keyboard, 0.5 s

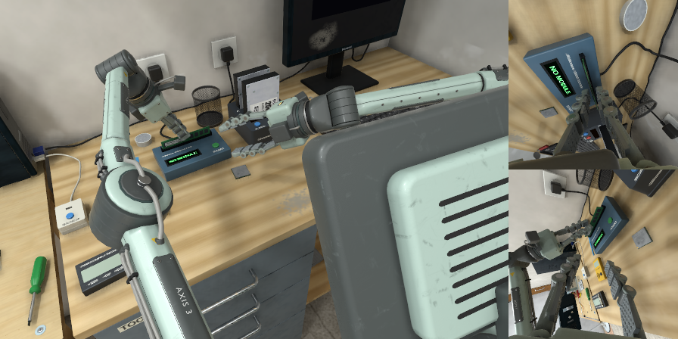R -58 436 571, -82 48 31, 39 87 -31, 50. L -205 496 692, 27 88 38, -47 -22 85, 14. Camera 579, -3 68 73, 100 4 0

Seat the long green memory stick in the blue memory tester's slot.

L> d9 r10 w6 i2 j1
